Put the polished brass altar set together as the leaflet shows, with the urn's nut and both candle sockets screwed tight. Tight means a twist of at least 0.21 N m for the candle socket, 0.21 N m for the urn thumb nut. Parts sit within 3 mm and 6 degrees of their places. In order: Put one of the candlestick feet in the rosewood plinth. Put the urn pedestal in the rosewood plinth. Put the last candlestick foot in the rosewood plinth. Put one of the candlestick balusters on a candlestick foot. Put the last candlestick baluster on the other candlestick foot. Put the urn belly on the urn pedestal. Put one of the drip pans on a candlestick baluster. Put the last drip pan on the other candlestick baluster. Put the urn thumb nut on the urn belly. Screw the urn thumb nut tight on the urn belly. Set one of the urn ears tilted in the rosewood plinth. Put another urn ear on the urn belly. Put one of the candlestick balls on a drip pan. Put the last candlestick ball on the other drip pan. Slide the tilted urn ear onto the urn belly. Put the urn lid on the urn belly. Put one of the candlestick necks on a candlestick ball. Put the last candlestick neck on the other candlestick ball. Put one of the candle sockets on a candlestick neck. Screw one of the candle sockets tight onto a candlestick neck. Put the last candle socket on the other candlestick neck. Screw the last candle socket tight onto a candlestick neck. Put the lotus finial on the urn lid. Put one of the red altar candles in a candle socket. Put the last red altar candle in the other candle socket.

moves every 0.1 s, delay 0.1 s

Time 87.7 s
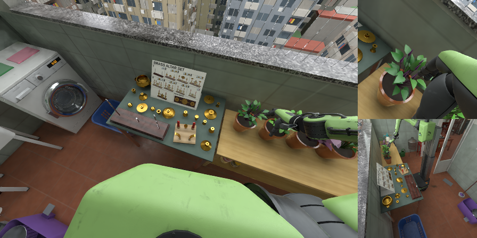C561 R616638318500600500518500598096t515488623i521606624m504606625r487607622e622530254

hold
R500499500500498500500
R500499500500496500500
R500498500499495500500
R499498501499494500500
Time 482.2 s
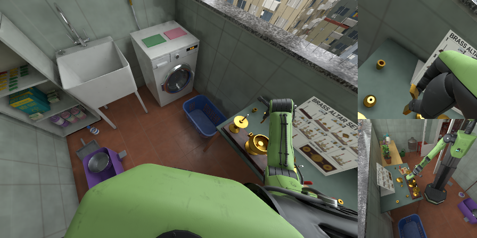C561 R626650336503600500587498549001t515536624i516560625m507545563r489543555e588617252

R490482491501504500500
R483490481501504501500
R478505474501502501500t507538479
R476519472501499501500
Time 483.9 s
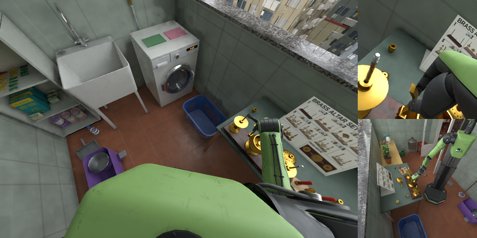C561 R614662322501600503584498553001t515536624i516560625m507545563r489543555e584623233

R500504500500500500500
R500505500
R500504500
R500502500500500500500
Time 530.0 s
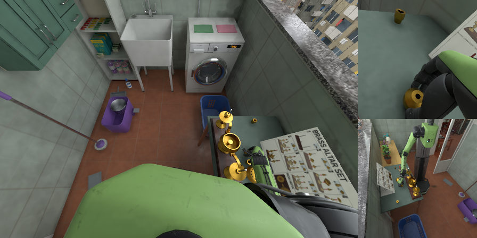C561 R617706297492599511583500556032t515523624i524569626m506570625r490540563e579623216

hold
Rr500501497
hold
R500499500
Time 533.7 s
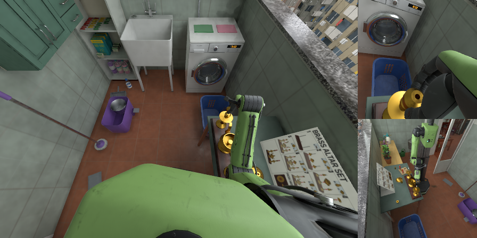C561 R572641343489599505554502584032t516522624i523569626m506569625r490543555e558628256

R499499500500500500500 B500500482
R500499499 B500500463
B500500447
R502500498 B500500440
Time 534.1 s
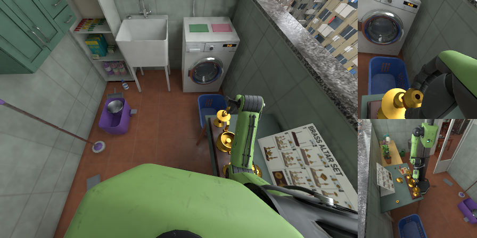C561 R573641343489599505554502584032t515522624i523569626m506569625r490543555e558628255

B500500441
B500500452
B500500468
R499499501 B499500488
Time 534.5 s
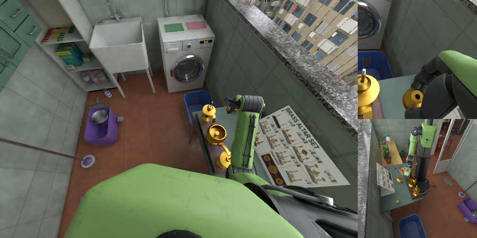C561 R572641343489599505554502584032t515522624i523569626m506569625r490543555e558628256

R499499501 B493500501
B483500509
B471500512
R499497496 B461499516
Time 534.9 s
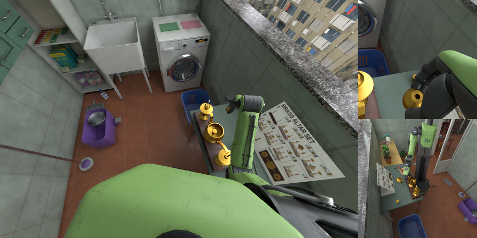C562 R572642343489599505554502584032t515522624i523569626m506569625r490543555e558628254

B452499519
B444499521
B438499523
R499499499 B434498526
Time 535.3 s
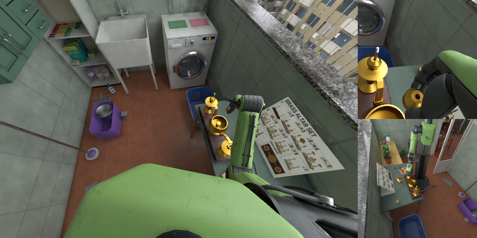C561 R572641343489599505554502584032t515522624i523569626m506569625r490543555e558628255

B431498527
B430498526
B432498525
B435498525
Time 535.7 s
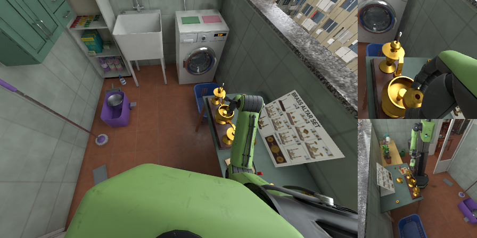C561 R572641343489599505554502584032t515522624i523569626m506569625r490543555e558628256

B439499523
B446499520
Rt502531490m500486495 B454499517
R501501501 B463499514
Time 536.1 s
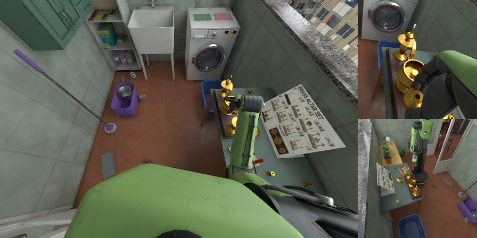C561 R572641343489599505554502584032t515522624i523569626m506569625r490543555e558628256

R501501502 B474500509
B485500505
B497500499
B510500487
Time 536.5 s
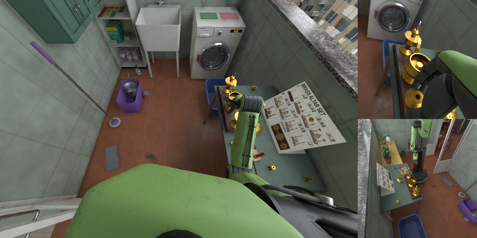C561 R573641343489599505554502584032t514522624i523569626m506569625r490543555e558628256

B525499468
B537498451
R502502502 B544498442
B544498442
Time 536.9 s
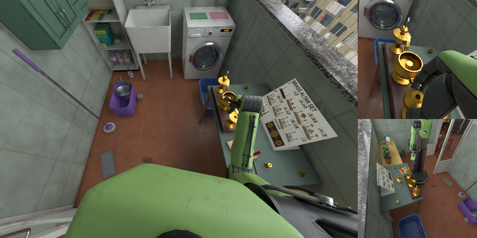C561 R573641343489599505554501584032t514522624i523569626m506569625r490543555e559628256

B538498448
B528499462
R499497497 B514500482
hold
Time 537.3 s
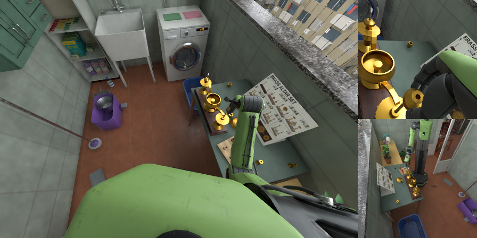C562 R572642343489599505554502584032t514522624i523569626m506569625r490543555e558628254

R498498498
hold
hold
Rt504531490
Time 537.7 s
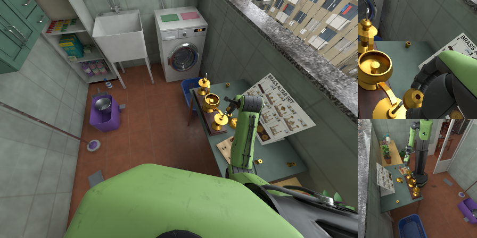C561 R572641343489599505554502584032t514522624i523569626m506569625r490543555e558628256

hold
hold
R495504504500498500500
R491510508500495500500
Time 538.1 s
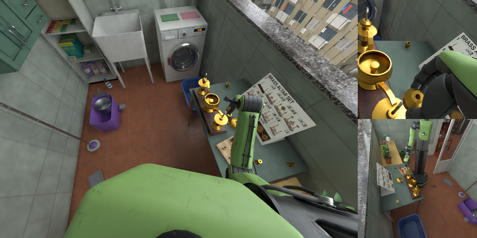C561 R572641343489599505554502584032t514522624i523569626m506569625r490543555e558628255

R493508507
hold
hold
hold
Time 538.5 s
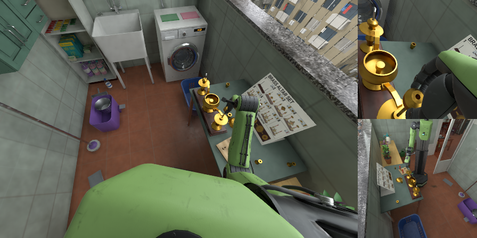C561 R570644345489599504550502587032t514522624i523569626m506569625r490543555e556629256

hold
R500503501
R500505501501499499500
R500506500
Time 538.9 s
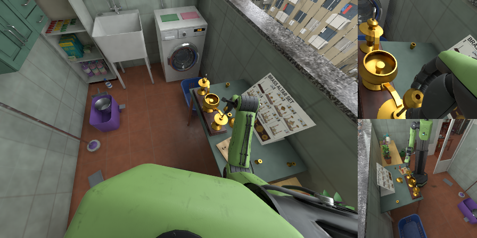C561 R570644346489599504550502587032t514522624i523569626m506569625r490543555e556629256

R500505499t505531490
R500505500
R500505500
R499505500
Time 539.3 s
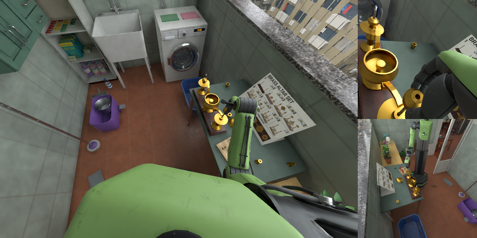C561 R570647346489599505549501587032t515522624i523569626m506569625r490543555e555629255

R499505500
R499504499499500500500
R499503499
hold
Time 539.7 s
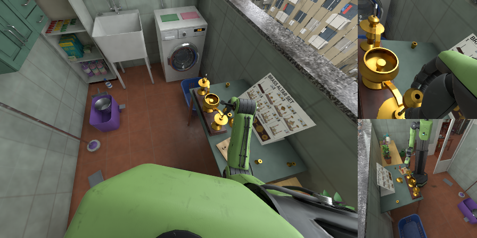C561 R570649346489599505549501587032t516522624i523569626m506569625r490543555e555629254

hold
R499506499500499500500
R499513499
R499520499
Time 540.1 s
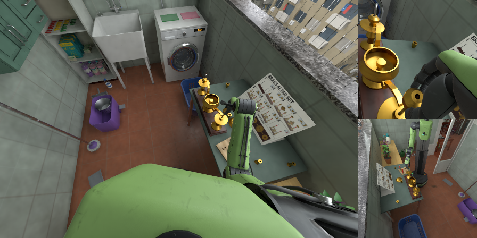C561 R570650346489599505548501587032t516522624i523569626m506569625r490543555e555629254

R499525499
R499527499500499500500
R499525499
R498520499
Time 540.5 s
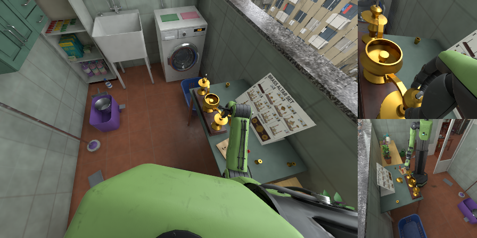C561 R570659346489599505548501588032t516522624i523569626m506569625r490543555e554630251

R498514499t502524493i498486496m500489496
R499508499t501508499i499495499m500496499
R499504500t500499500i500501500m500501500
Rt500498500i500502500m500502500
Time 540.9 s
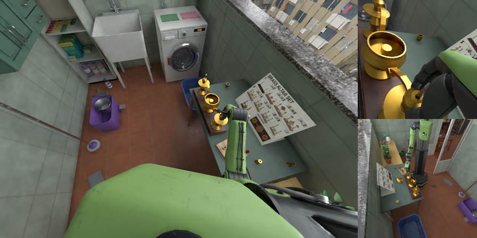C561 R570665346489599505547501588032t515522624i523570626m506570625r490543555e553631250

Rt500497500i500503500m500503500
R499499500500500500500t501496500i500504500m500504500
R499500500t500492500i500510500m500510500r500498505
Rt500494500i500508500m500508500r500499505
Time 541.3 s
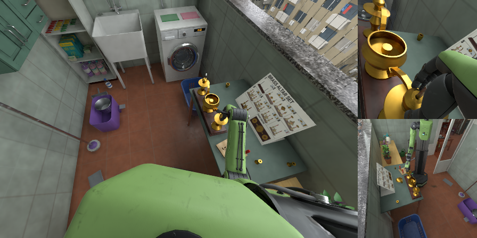C561 R570666346489599505547501588039t515519625i524573626m506573626r490543555e554631250

Rm500505500r500499505
Rt500499500r500499506
Rm500499500r500499505
Ri500499500r500499504
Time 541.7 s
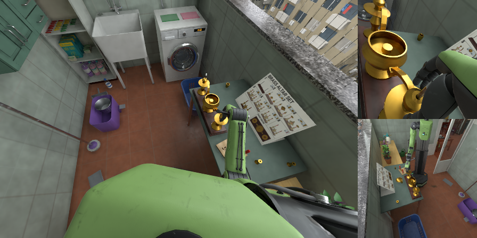C561 R570666346489599505547501588053t515513625i524581626m506581626r490541561e554631250

Rr500500502
hold
hold
R500493499
R501486499
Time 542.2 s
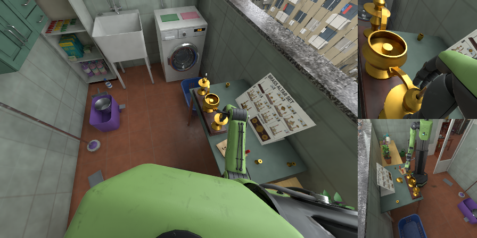C561 R570666346489599505547501588052t515513625i524580626m506580626r490540566e554631250

R506484495500503500500
R510488491500505500500
R511499488500505500500
R509508489500504500500
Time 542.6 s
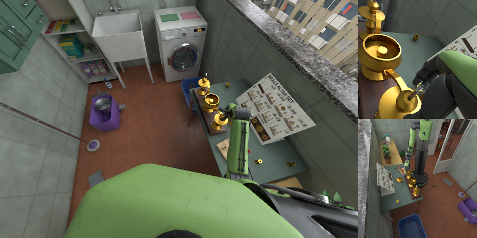C561 R572660344489599505550501586052t515513625i524580626m506580626r490540566e556631249

R506508492
hold
hold
hold
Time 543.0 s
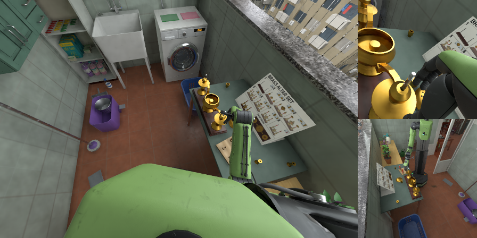C561 R575663341490599506553501585052t515513625i524580626m506580626r490540566e557631245

Ri500502500m500499499
Rt499494501i498508501m500489495
Rt499485501i495517500m499473480
Rt500479499i494521498m500467462
Rt501481498i494517497m500476457
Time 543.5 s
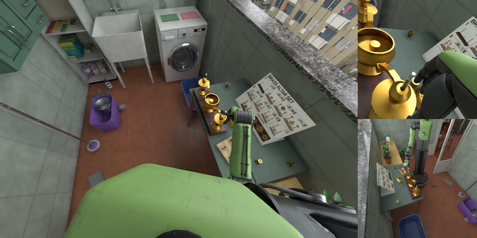C561 R575663341490599505553501585058t514503626i521592627m505561613r490540566e557631245

hold
hold
Ri499501500m500499495
hold
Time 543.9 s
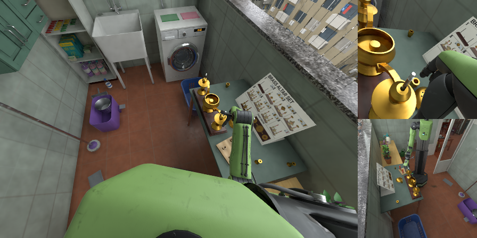C561 R575663341490599505553501585071t515488623i516605624m506544576r490540566e557631245

hold
R500498500
R500492500e500492501
R500483500e500483501
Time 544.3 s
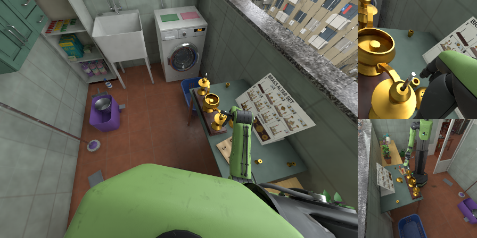C561 R575662340490599505553501585070t515488623i515604624m506543574r490540566e557631245

R500476500e500478501
R499474500e500478501
R500475500e500478501
R500477500e500478501
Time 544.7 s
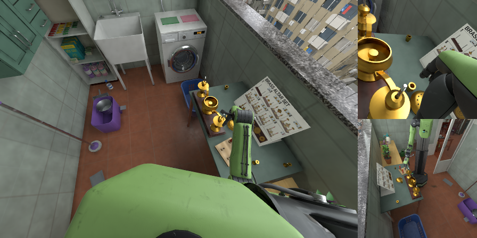C561 R575661341490599506553501585070t515488623i515604624m506543574r490540566e558632246

R500479500e500478500
R500482500e500478500
R500490500e499483499
hold
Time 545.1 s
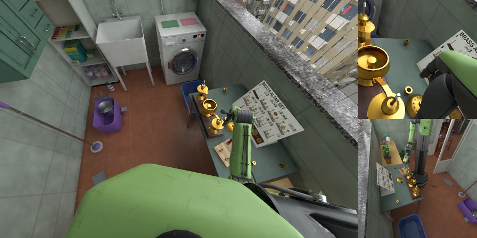C561 R575662341490599505553501585070t515488623i515604624m506543574r490540566e557632246

hold
hold
hold
hold
hold
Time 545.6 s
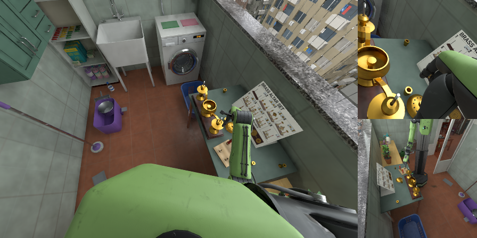C561 R575663341490599505553501585070t515488623i515604624m506543574r490540566e557631245

R500499500
hold
B500500505
B500500514
B500500526
R499500501 B500500538
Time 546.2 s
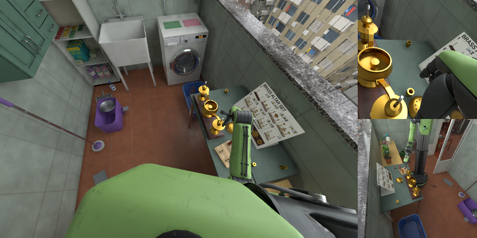C561 R575663341490599506553501585070t515488623i515604624m506543574r490540566e557631245

B500500549
R499500501 B500500558
B500500565
R499500500 B500500572
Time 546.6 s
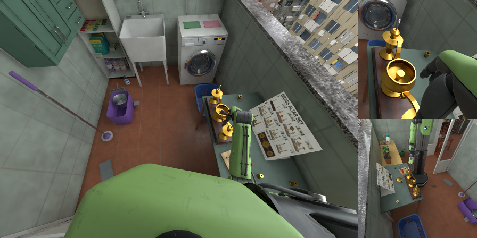C561 R575663341490599506553501585070t515488623i515604624m506543574r490540566e558631244

B500500577
B500500580
B499500581
R499499500 B499500581
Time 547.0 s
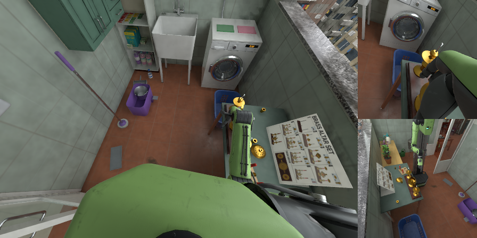C561 R575663341489599505553501585070t515488623i515604624m506543574r490540566e558631244

R499499500 B500500579
B500500575
B500500569
R500500500 B499500561
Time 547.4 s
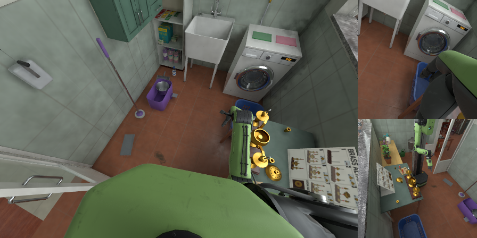C561 R574663341489599505553501585070t515488623i515604624m506543574r490540566e558631244

B500500552
B500500543
R500500499 B500500532
R501500500 B499500520
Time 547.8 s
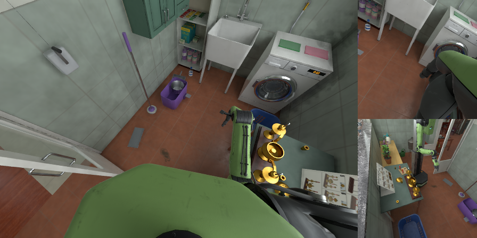C561 R575663341489599505553501585070t515488623i515604624m506543574r490540566e558631245

hold
R501500499 B503500501
R500500499 B510500499
B517500499
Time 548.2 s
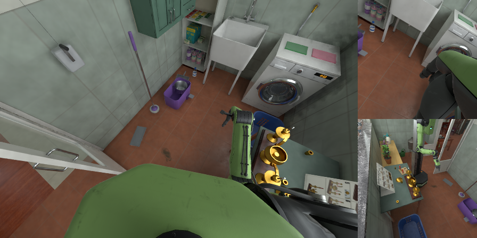C561 R575663341490599506553501585070t515488623i515604624m506543574r490540566e557631246

B523500499
B530500498
B537500498
B543500498
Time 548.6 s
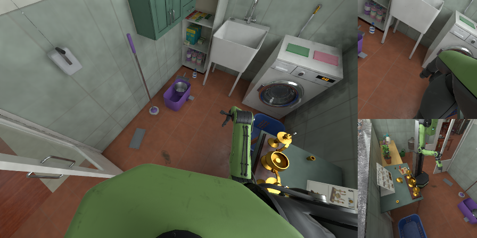C561 R575663341490599506553501585070t515488623i515604624m506543574r490540566e557631244

B548500499
B553500499
B558500500
B563500500
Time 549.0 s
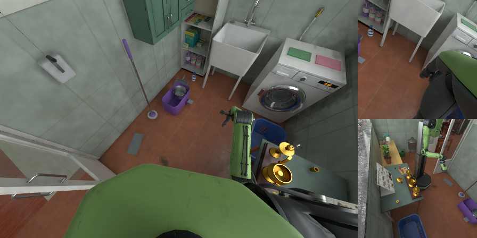C561 R575663341490599506553501585070t515488623i515604624m506543574r490540566e557631243

B567500500
B570500500
B572500500
B574500501
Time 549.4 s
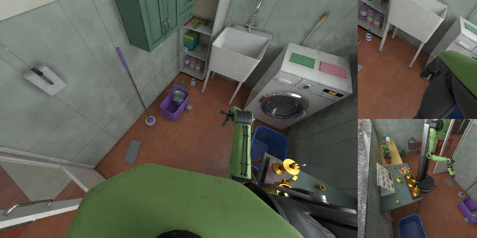C561 R575663341490599506553501585070t515488623i515604624m506543574r490540566e557631242

B575500501
B575500501
B575500500
B575500500
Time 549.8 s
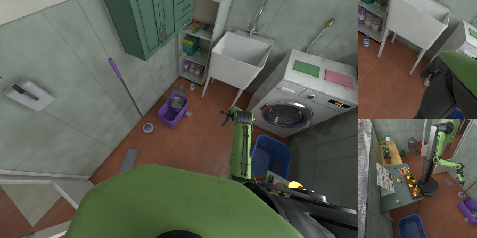C561 R575663341490599505553501585070t515488623i515604624m506543574r490540566e557631242

B574500500
B571500501
B568500501
B565500501
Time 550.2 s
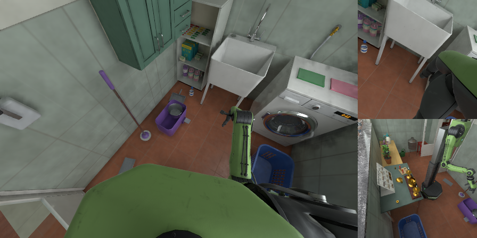C561 R575663340490599505553501585070t515488623i515604624m506543574r490540566e557631242

B562500500
B557500500
B552500500
B546500500
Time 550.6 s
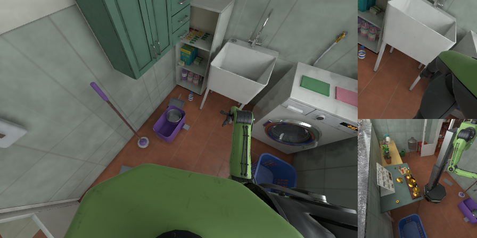C561 R575663340490599505553501585070t515488623i515604624m506543574r490540566e557631242

B541500500
B535500500
B528500500
B521500500
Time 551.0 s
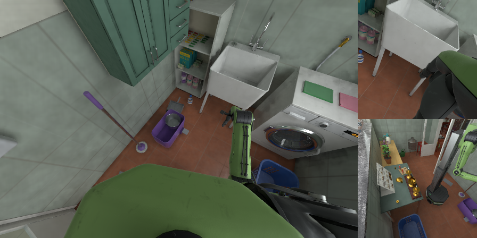C561 R575663340490599505553501585070t515488623i515604624m506543574r490540566e557631244

B514500501
B507500501
B502500498
B500500489
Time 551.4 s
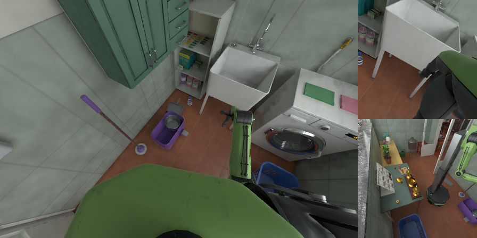C561 R575663340490599505553501585070t515488623i515604624m506543574r490540566e557631245

B500500476
R501500499 B500500462
B500500450
R501500499 B500500441
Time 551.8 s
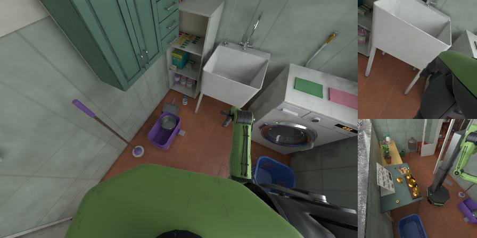C561 R575663340490599505553501585070t515488623i515604624m506543574r490540566e557631246

B500500433
B500500427
B500500422
R501500500 B500500420
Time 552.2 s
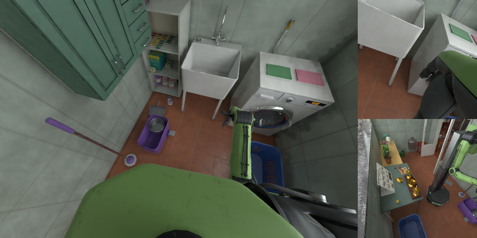C561 R575663340490599505553501585070t515488623i515604624m506543574r490540566e557631247

B500500421
R501500499500500500500 B500500423
B500500427
R499499500 B500500434
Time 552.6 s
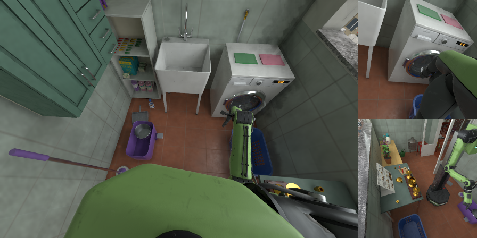C561 R575663340490599505554501584070t515488623i515604624m506543574r490540566e557631247

B500500442
B500500452
B500500463
R500500501 B500500476
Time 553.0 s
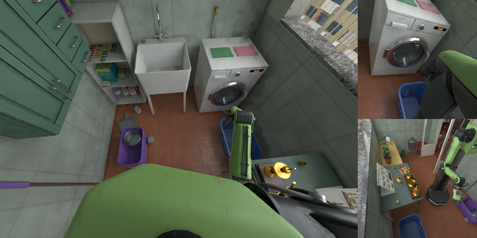C561 R575663340490599505553501584070t515488623i515604624m506543574r490540566e557631246

R499500501 B500500489
hold
hold
hold
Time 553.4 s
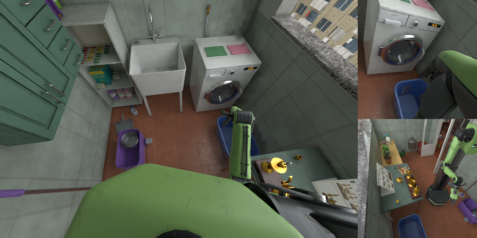C561 R575663341490599505553501585070t515488623i515604624m506543574r490540566e557631245

R500500500
hold
hold
hold
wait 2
